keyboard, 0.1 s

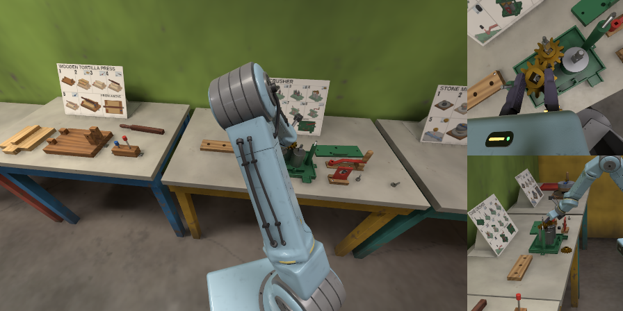R 227 521 607, 37 67 65, 87 0 -49, 31. Base. Camera 696, 0 71 70, 100 0 0

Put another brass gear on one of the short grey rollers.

> a1 f2 s1 x31
